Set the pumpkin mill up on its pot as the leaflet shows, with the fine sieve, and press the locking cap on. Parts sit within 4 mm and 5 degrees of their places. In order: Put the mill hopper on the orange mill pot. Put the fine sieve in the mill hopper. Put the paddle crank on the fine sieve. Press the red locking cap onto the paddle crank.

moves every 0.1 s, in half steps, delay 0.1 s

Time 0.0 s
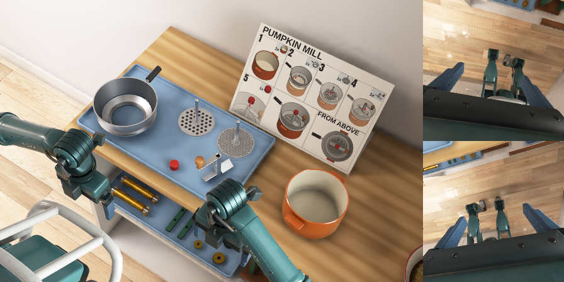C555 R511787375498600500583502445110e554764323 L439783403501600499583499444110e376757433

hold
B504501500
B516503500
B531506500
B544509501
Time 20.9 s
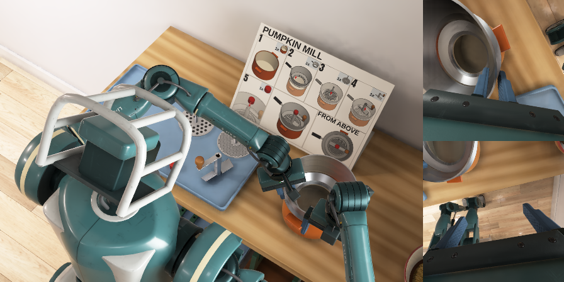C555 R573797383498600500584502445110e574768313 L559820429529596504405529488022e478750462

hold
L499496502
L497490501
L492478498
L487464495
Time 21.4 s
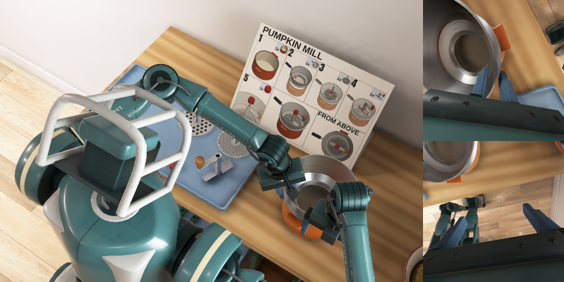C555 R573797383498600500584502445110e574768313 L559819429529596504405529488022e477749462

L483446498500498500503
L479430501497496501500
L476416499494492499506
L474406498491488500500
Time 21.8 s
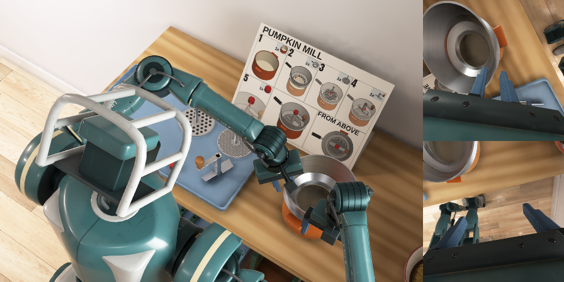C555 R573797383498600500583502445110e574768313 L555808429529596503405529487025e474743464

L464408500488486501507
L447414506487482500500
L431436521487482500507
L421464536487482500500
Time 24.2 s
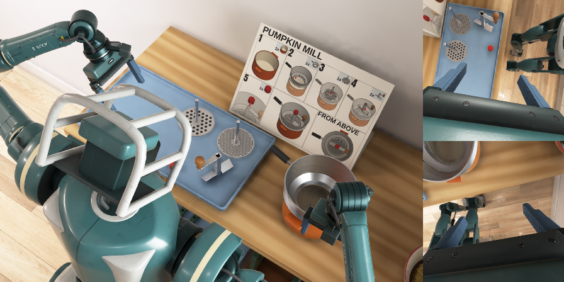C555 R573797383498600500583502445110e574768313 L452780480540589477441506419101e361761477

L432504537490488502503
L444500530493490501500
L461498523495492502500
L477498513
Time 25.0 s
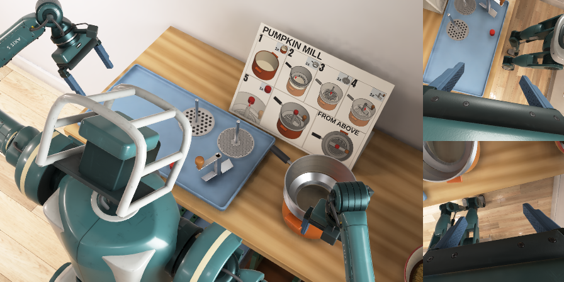C555 R573797383498600500583502445110e574768313 L434780490542587475450499413109e353767468

hold
R497500505500502500500
R494500515500506500497
R490500528500510500500
R483500541500516500495
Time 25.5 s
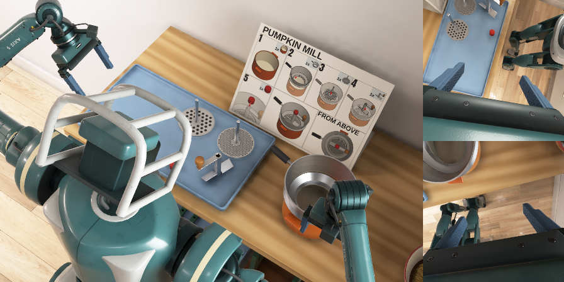C555 R572797384498600500582502443108e575768315 L434780490542587475450499413109e353767468

R479500554500522500500
R474498568500526500495
R468498576500530500500e529476574
R463500580502532501496
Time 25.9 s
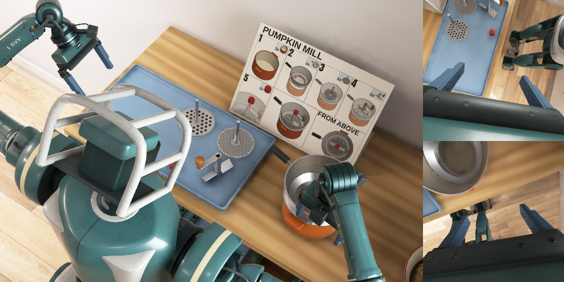C555 R568797395498600500573502431098e581765326 L434780490542587475450499413109e353767468

R462502582502534501500
R462506582500534500495
R461502584500534500500
R460500583500534500495
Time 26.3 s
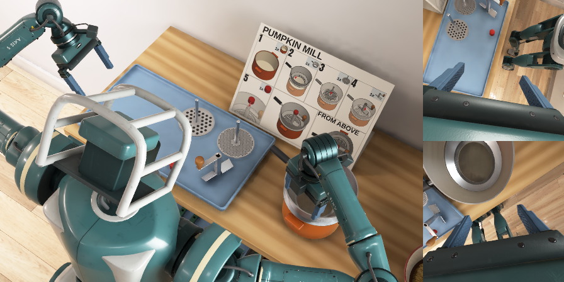C555 R560797413498600501554502416089e585760346 L434780490542587475450499413109e353767468

R460500583503532499500
R462502582503532499495
R466500584502534501500e486484585
R468500585502534501496e479482584
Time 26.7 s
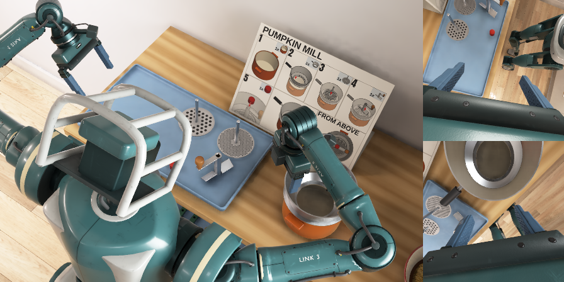C555 R551797432499600501531501405079e585757366 L434780490542587475450499413109e353767468

R466498584500534500500e474480581
R464498583500534500495e469486581
R466500584503532499500
R466500584503532499495
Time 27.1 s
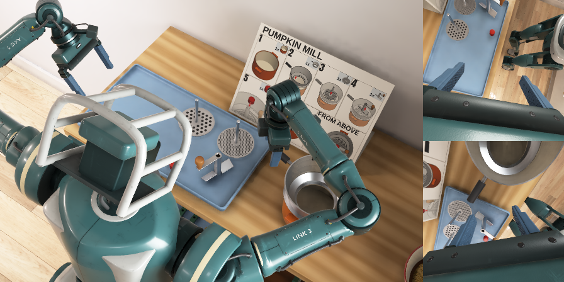C555 R544797450499600501506501400070e579753384 L434780490542587475450499413109e353767468

R463500585500534500500
R461500584500534500495
R464502583503534499500
R468506580503534499495 L500500500
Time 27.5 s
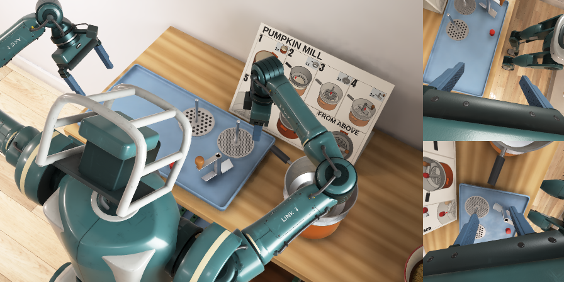C555 R536797469500600501481501402059e570752401 L434780490542587475450499413109e353767468

R471516573502534501500
R474528563502536501496
R481540549500534500500
R489548535501532498497
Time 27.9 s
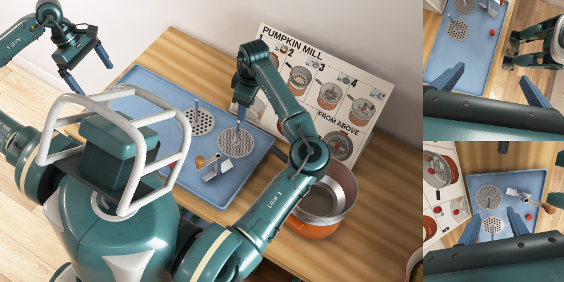C555 R530801485500600502456501410050e558753414 L434780490542587475450499413109e353767468

R494552524503528499500
R496552516502522501500
R496546507500518500500
R498536504500514500497
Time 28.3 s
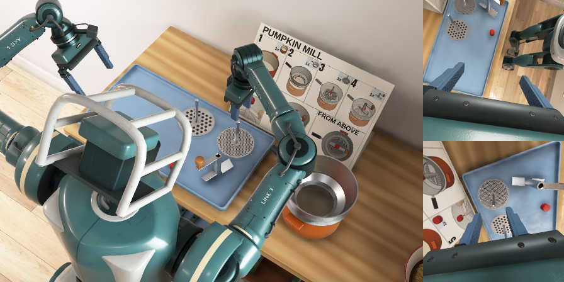C555 R528811491500600502438502422047e553759419 L434780490542587475450499413109e353767468

R500524500500508500500
R500514500500504500500
R500506500
hold
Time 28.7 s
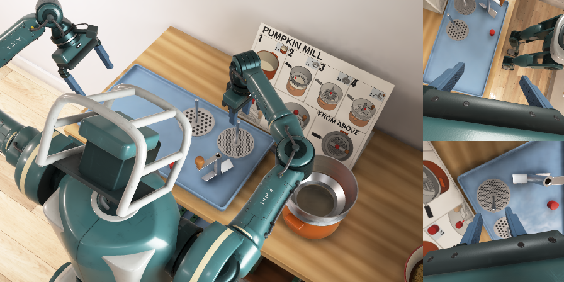C555 R528817492501600501433502426044e553761419 L434780490542587475450499413109e353767468

hold
R500502500
R500506500500500500496
R499516502
R497524501500502500494
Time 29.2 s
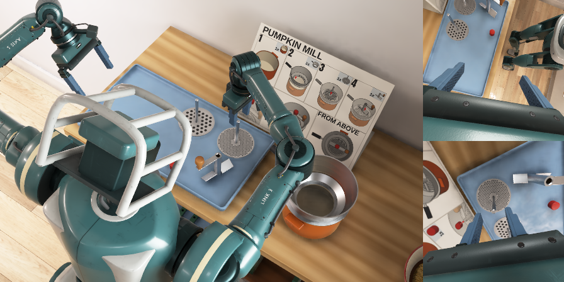C555 R528818492501600502432502426041e553762419 L434780490542587475450499413109e353767468

R497528501
R499528502502500501495
R502528501
R502528501500500500497
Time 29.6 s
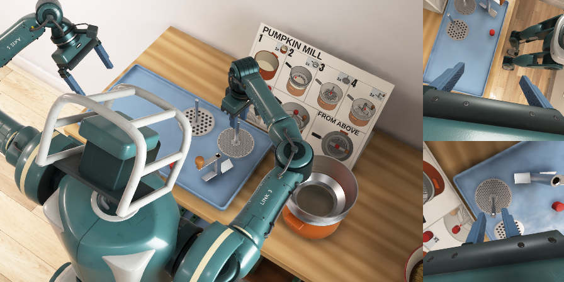C555 R528824492500600502432502427030e553765420 L434780490542587475450499413109e353767468

R500526500
R499522502
R499516502
R499510502
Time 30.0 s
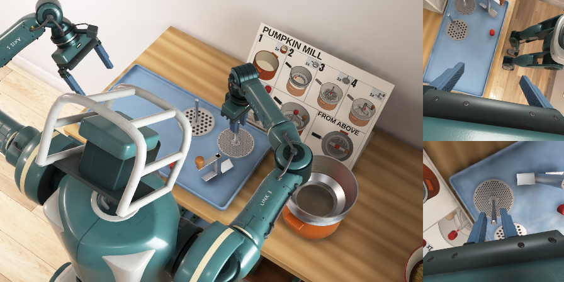C555 R528829492500600502432502427027e553768420 L434780490542587475450499413109e353767468

hold
hold
R500500500501500498473
hold
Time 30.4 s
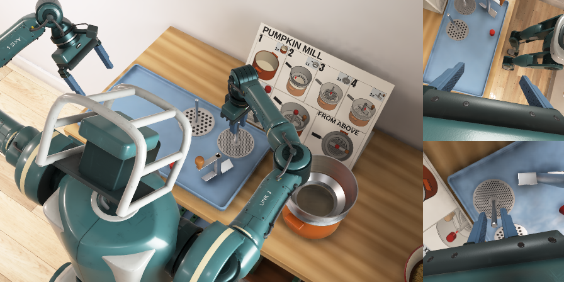C555 R528830492500600502432502427027e553768420 L434780490542587475450499413109e353767468

R500498500500500500500
hold
hold
L500500500
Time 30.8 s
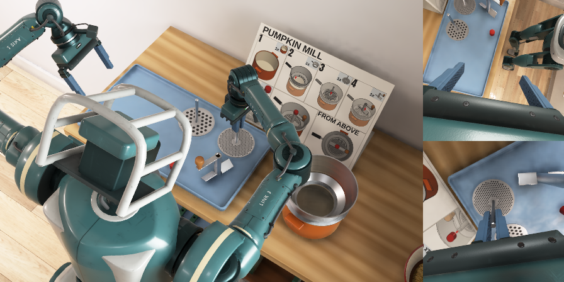C555 R528830492501600502432502427009e553768420 L434780490542587475450499413109e353767468

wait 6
R498492499
R498486499
R500474500
R500462500
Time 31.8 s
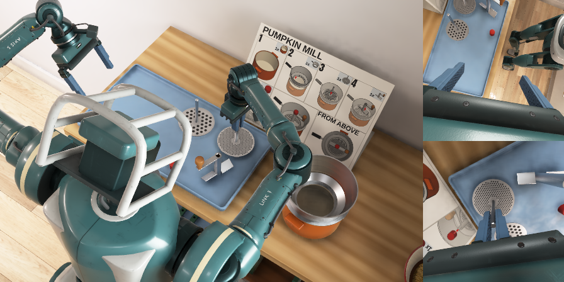C555 R528829492501600502432502427009e553767420 L434780490542587475450499413109e353767468

R501444498
R501430498
R500422500
R500416500
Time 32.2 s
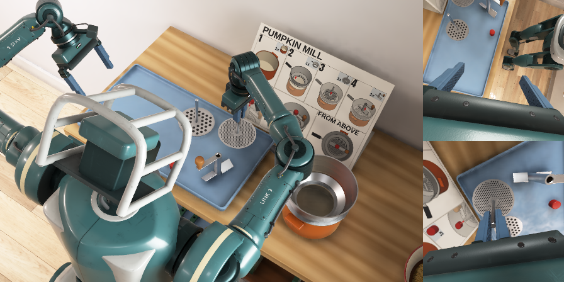C555 R528816492501600502432502427009e553762420 L434780490542587475450499413109e353767468

R501416498
R505416496
R511420488
R519422481
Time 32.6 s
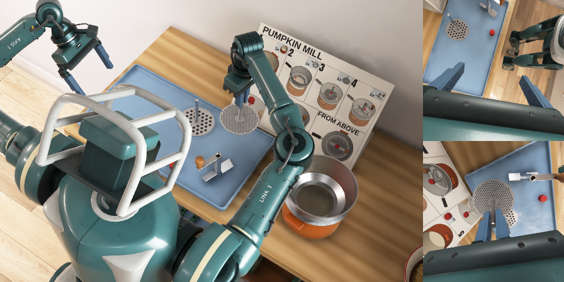C555 R528798491501600502432502427009e551753419 L434780490542587475450499413109e353767468

R531438466
R542454454
R551472445e552482448
R557484442e554488443
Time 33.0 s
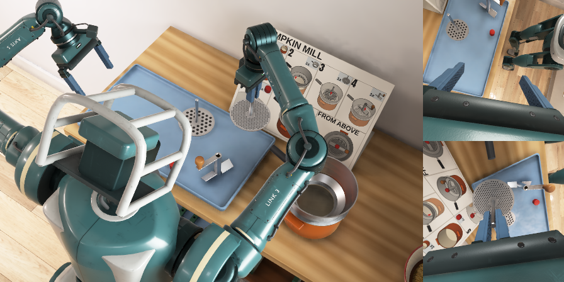C555 R534787485501600502432502427009e557747413 L434780490542587475450499413109e353767468

R558494440
R557500437
R554500438
R554496438 L500500500
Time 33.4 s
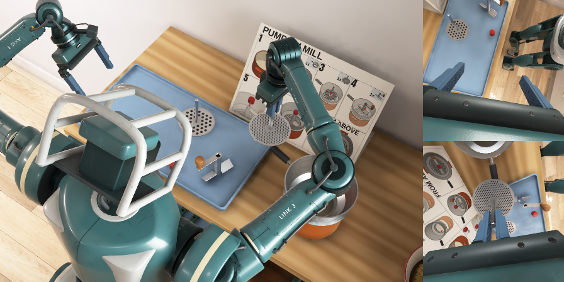C555 R548785470501600502432502427009e569746400 L434780490542587475450499413109e353767468

R553496437
R552500434
R552500434
R553496437
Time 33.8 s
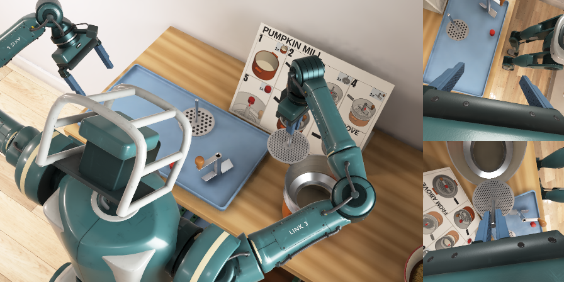C555 R558785458501600502432502427009e577748386 L434780490542587475450499413109e353767468

R552496439
R552500439
R554508440e516508434
R553520442
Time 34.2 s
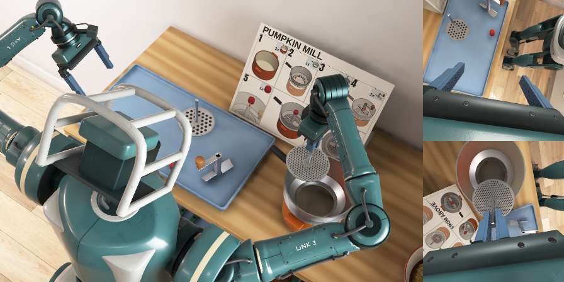C555 R571785443501600502432502427009e583750372 L434780490542587475450499413109e353767468

R541538456
R525554473
R512556486
R501552494
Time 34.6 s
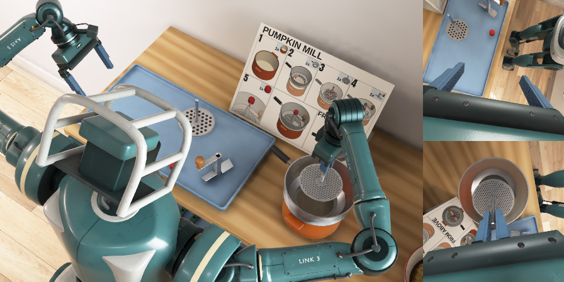C555 R578794434501600502432502427009e585755361 L434780490542587475450499413109e353767468

R499544497
R502534501
R502522501
R500512500
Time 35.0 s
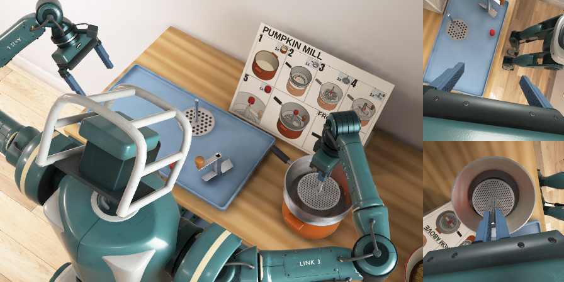C555 R579803434501600502432502427009e586759359 L434780490542587475450499413109e353767468

hold
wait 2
R500500500
R500502500
R500506500
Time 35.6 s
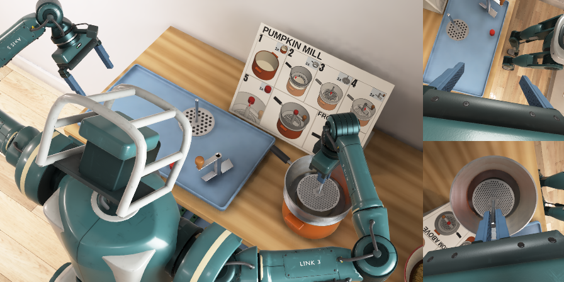C555 R579804434501600502432502427009e586759359 L434780490542587475450499413109e353767468

R500510500
R499514502
R499514502
R500514500
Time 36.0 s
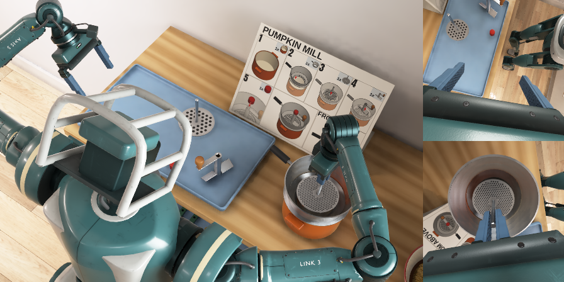C555 R579807434501600502432502427009e586760358 L434780490542587475450499413109e353767468

R501514498
R499514497
R498514499
R498512499
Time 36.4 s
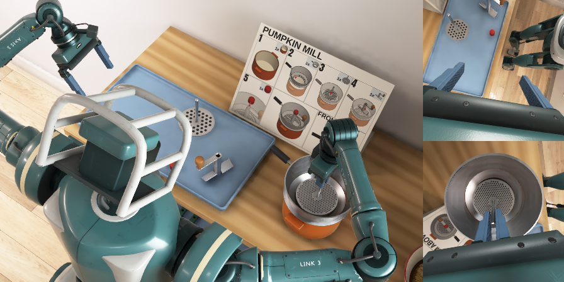C555 R579810434501600502432502427009e586762358 L434780490542587475450499413109e353767468

R498510499
R498510499
R498508499
R498504499
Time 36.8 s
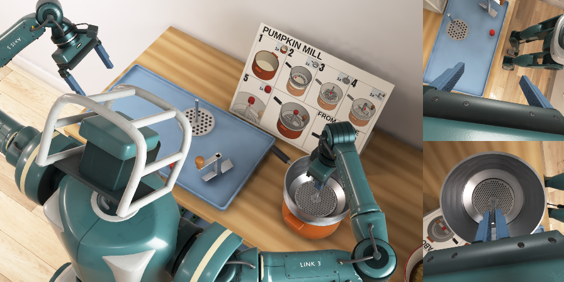C555 R578813434501600502432502427009e586763358 L434780490542587475450499413109e353767468

hold
R500500500
hold
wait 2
R500500500500500500524
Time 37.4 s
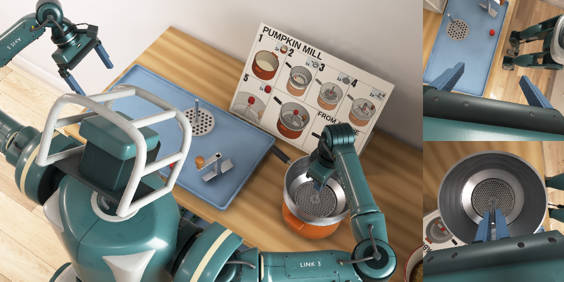C555 R578814434501600502432502427009e586763358 L434780490542587475450499413109e353767468

hold
hold
hold
hold
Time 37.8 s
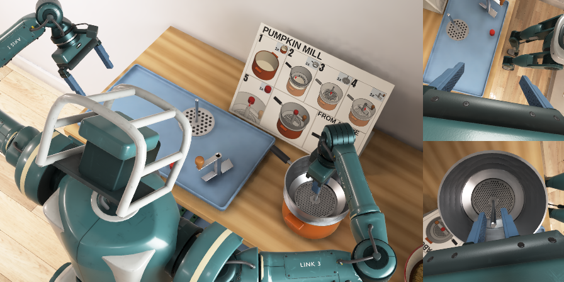C555 R578814434501600502432502427033e586763358 L434780490542587475450499413109e353767468

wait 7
R500494500500502500500
R501486498500504500505
R501470498500510500500
R502456501500516500500
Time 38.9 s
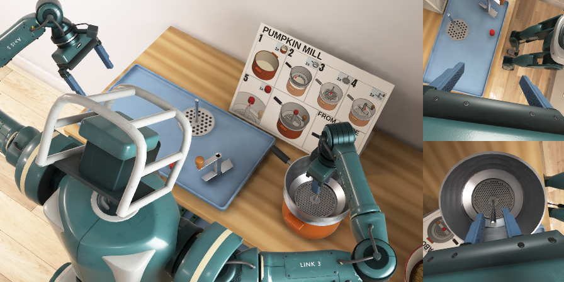C555 R578812434501600502431502428038e586763358 L434780490542587475450499413109e353767468

R500442500500522500500e496472507
R495436502500528500500
R478450511500534500500
R459472524500536500503
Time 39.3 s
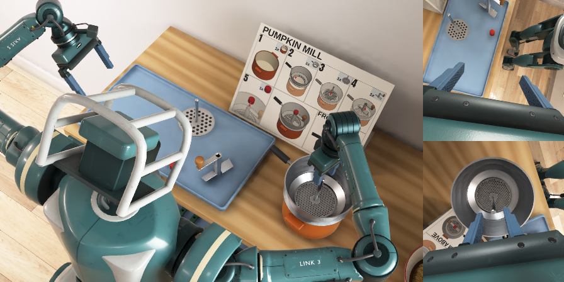C555 R578801434501600502420502440038e586758358 L434780490542587475450499413109e353767468

R441490532500536500500
R430502536500536500500
R428506535500538500500
R429504533500538500500
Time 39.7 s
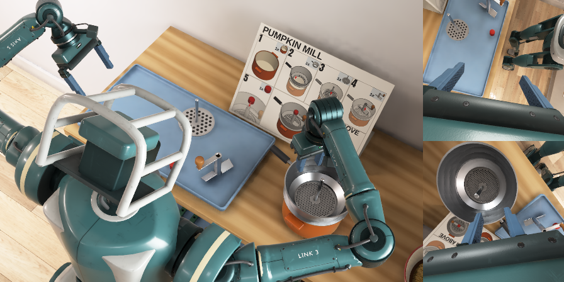C555 R569797439502600502408502461041e585755367 L434780490542587475450499413109e353767468

R427504532500538500500e486484549
R424506533500538500503e482482552
R424508535502538501500e479484554
R424508538501538503500
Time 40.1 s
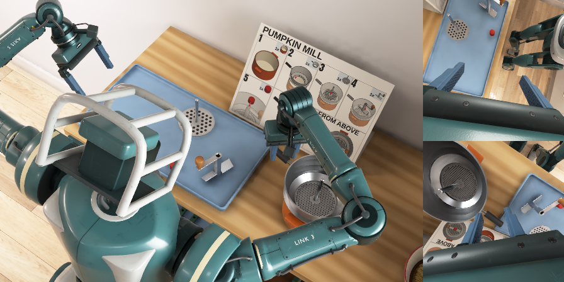C555 R552798447503600501400503491041e581752378 L434780490542587475450499413109e353767468

R427504537499538502500
R428504535500538500500
R429502533500538500500
R429504533502538501500
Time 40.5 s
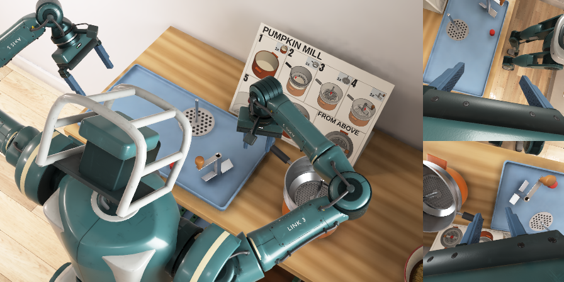C555 R538800454502600500401502516044e576749391 L434780490542587475450499413109e353767468

R434508531502538501500
R442516529500536500503
R450528524500536500500
R456538520500538500500
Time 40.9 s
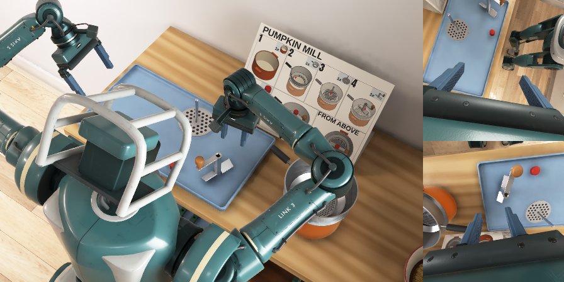C555 R522802462502600500411502546044e568748402 L434780490542587475450499413109e353767468

R469546516500536500500
R481552510502532501500
R491552504502528501500
R496550500500526500500
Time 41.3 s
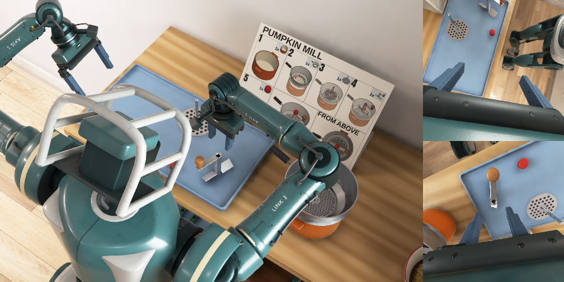C555 R516811465502600499426502568047e564751408 L434780490542587475450499413109e353767468

R498542499500520500500
R500532500500514500500
R501522498500510500500
R499512497
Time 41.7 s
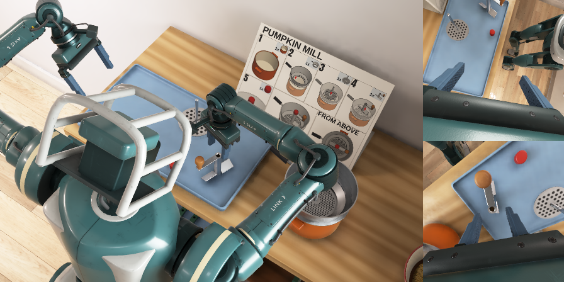C555 R515820465502600499438502578047e564755409 L434780490542587475450499413109e353767468

R498504499500502500500
R500502500
hold
hold
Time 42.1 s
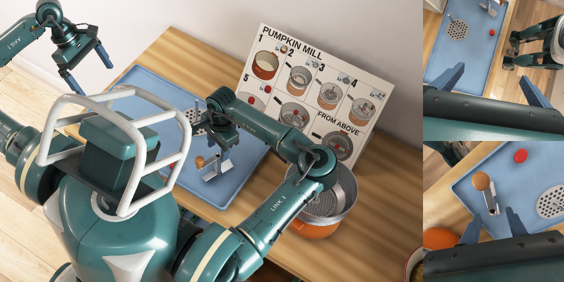C555 R515822464502600499440502580047e564755409 L434780490542587475450499413109e353767468

R503502499
R504506497500500500497
R501512498
R500518500500500500496e500500500
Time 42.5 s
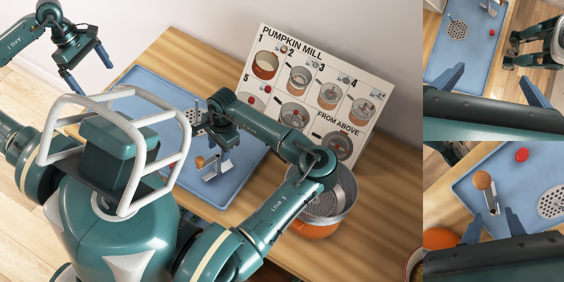C555 R515823464502600499440502580044e564756409 L434780490542587475450499413109e353767468

R501524498
R503526499502500501496
R503528499
R502526501500500500497
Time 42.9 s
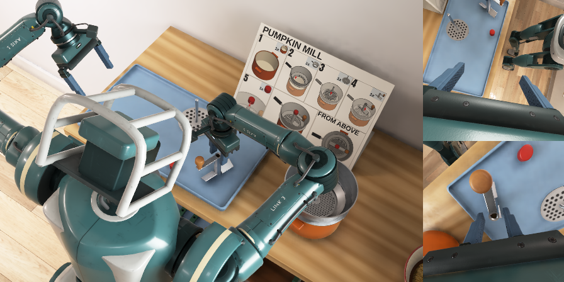C555 R516828464501600499440502580036e564757409 L434780490542587475450499413109e353767468

R500522500
R500518500
R500514500
R500510500
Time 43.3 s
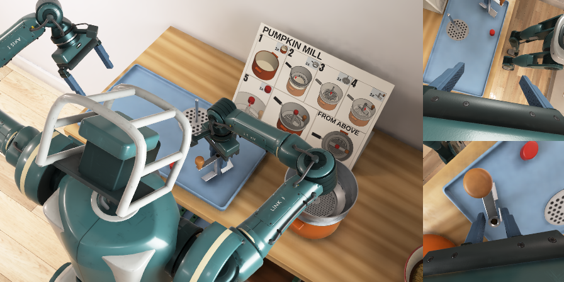C555 R516832464502600499440502580033e564759410 L434780490542587475450499413109e353767468

hold
hold
R499500502500500500466
hold
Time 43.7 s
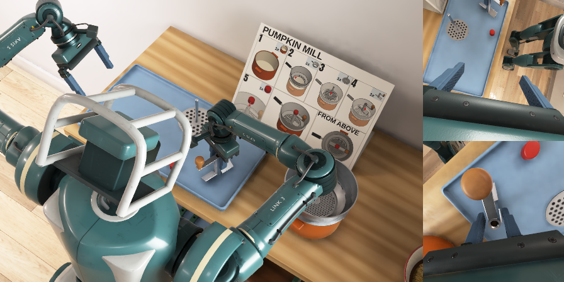C555 R516834464502600499440502580033e564760410 L434780490542587475450499413109e353767468

R500500500
hold
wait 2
R501494498
R501486498
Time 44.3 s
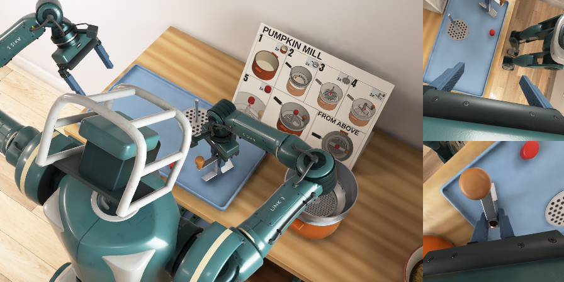C555 R516834464502600499440502580020e564760410 L434780490542587475450499413109e353767468

R501470498
R501454498
R502440501500494500500
R505430503500484500500
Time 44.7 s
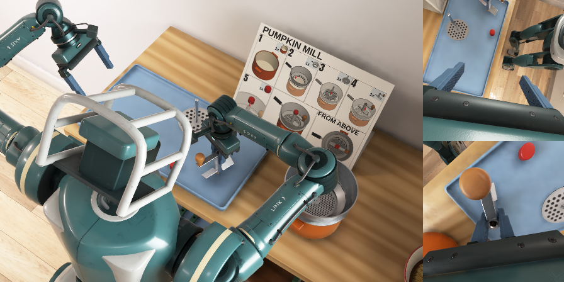C555 R516828464502600499440501580020e564757409 L434780490542587475450499413109e353767468

R506422501500476500500
R505418498500468500500
R507420495500464500500
R509422491500464500500
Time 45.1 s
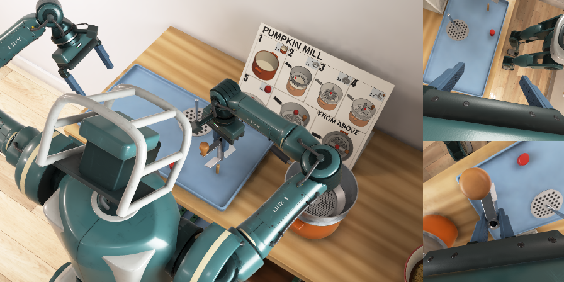C555 R517812464502600500427501568020e565750407 L434780490542587475450499413109e353767468

R511422492500464500500
R513424493498464499500
R517432493498464499500
R523442487500464500500
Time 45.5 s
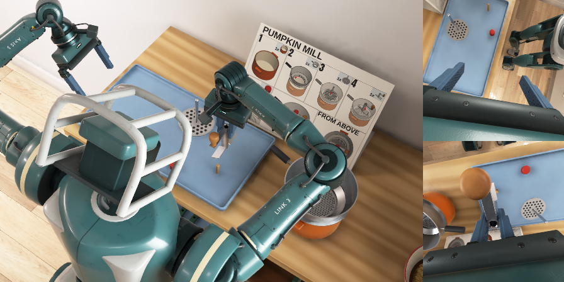C555 R519795463502600500411502546020e565744403 L434780490542587475450499413109e353767468

R532450483500464500500
R541458478500464500500
R547466475500464500500
R550474472500464500500
